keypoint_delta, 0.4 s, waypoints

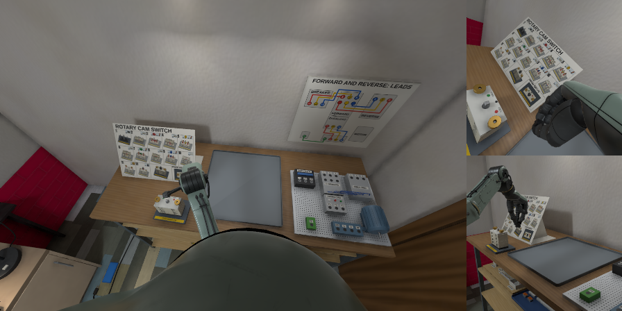R -177 749 414, 1 100 1, -28 -1 96, 7, tips 20 40 148, 31 64 150, 8 68 149, -13 51 67. Base. Camera 907, 0 79 61, 100 0 0

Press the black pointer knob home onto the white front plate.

R444494476505500509493500486t501518494i497489496m499490495r500500500
